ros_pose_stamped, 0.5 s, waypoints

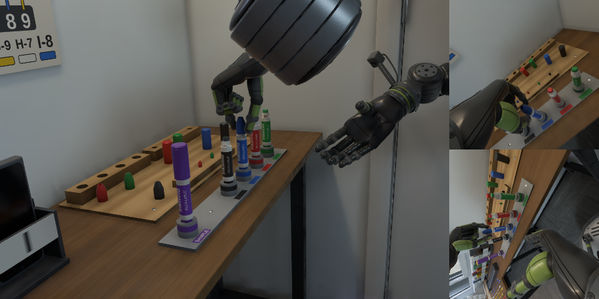R 232 113 833, -6 100 8, 61 10 -79, 96, tips 15 -12 123, 21 106 124, 4 106 125, -13 107 122, -28 104 102. L 357 243 854, 1 -3 -100, -97 -24 -1, 9, tips 11 -32 125, 20 -67 125, 7 -45 70, -10 -41 62, -21 -40 56. Camera -161 775 1045, 70 -65 -30, -70 -71 -6
right_pose: {position: {x: 0.2322, y: 0.1133, z: 0.8331}, orientation: {x: -0.636, y: -0.239, z: -0.217, w: 0.701}}
right_gripper: {position: 0.0960}
right_thumb: {thumb_x: 0.0150, thumb_y: -0.0120, thumb_z: 0.1231}
right_index: {index_x: 0.0211, index_y: 0.1057, index_z: 0.1242}
right_middle: {middle_x: 0.0040, middle_y: 0.1062, middle_z: 0.1253}
right_ring: {ring_x: -0.0125, ring_y: 0.1067, ring_z: 0.1216}
right_little: {little_x: -0.0281, little_y: 0.1044, little_z: 0.1022}
left_pose: {position: {x: 0.3572, y: 0.2428, z: 0.8538}, orientation: {x: 0.787, y: -0.617, z: 0.014, w: 0.008}}
left_gripper: {position: 0.0089}
left_thumb: {thumb_x: 0.0107, thumb_y: -0.0317, thumb_z: 0.1245}
left_index: {index_x: 0.0202, index_y: -0.0666, index_z: 0.1252}
left_middle: {middle_x: 0.0066, middle_y: -0.0446, middle_z: 0.0699}
left_ring: {ring_x: -0.0102, ring_y: -0.0414, ring_z: 0.0623}
left_little: {little_x: -0.0210, little_y: -0.0403, little_z: 0.0561}

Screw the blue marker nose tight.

right_pose: {position: {x: 0.2321, y: 0.1134, z: 0.8331}, orientation: {x: -0.636, y: -0.239, z: -0.217, w: 0.701}}
right_thumb: {thumb_x: 0.0149, thumb_y: -0.0119, thumb_z: 0.1231}
left_pose: {position: {x: 0.3572, y: 0.2427, z: 0.8539}, orientation: {x: 0.787, y: -0.617, z: 0.015, w: 0.008}}
left_gripper: {position: 0.0000}
left_thumb: {thumb_x: 0.0140, thumb_y: -0.0455, thumb_z: 0.1207}
left_index: {index_x: 0.0172, index_y: -0.0520, index_z: 0.1217}
left_middle: {middle_x: 0.0066, middle_y: -0.0446, middle_z: 0.0696}
left_ring: {ring_x: -0.0103, ring_y: -0.0414, ring_z: 0.0624}
left_little: {little_x: -0.0207, little_y: -0.0404, little_z: 0.0562}
